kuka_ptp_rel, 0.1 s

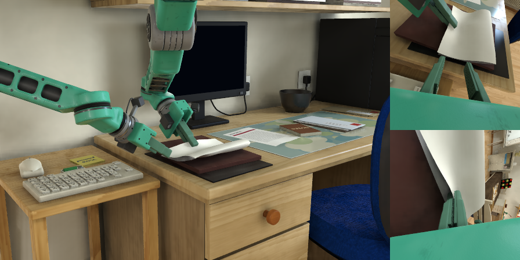R joints -20 -6 44 29 97 146 2, 296 -227 21, -50 -60 -63, -40 -48 78, 1. L joints -82 -44 44 70 110 48 66, 188 -156 41, 63 -51 -58, -63 -78 0, 43. Torso joints 389. Base. Camera -870 -393 360, 96 14 -23, 14 -99 0

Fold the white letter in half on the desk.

R: GRIP(0.0)
L: PTP_REL {A1 -0.48, A2 -0.91, A3 0.69, A4 0.99, A5 0.30, A6 0.96, A7 -0.86}
